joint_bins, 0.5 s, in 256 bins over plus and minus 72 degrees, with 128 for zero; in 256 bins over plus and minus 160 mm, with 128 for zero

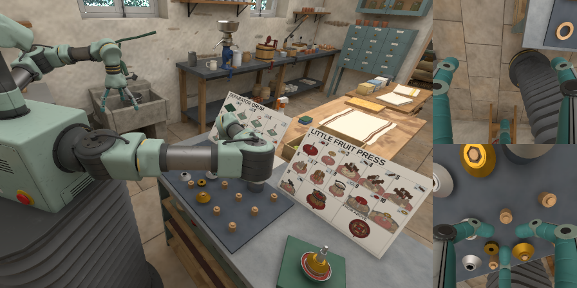R joints 102 79 -112 112 -121 95 3, 385 -452 944, 0 -1 -100, -100 -2 0, 34, tips 0 -25 133, 21 13 132, -21 13 133. L joints 106 25 -89 94 -115 119 -60, 496 90 1125, 0 0 -100, 0 -100 0, 142, tips 0 82 147, 71 -41 147, -71 -41 147. Torso joints 402. Base. Camera -293 -593 1550, 81 22 -55, 28 -96 4

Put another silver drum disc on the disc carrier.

124 113 127 123 131 120 142 60 128 128 128 128 128 128 128 128 128 128 128 128 128 128 128 128 255 128 128 128 128 128 128 128 128 128 128 128 128 128
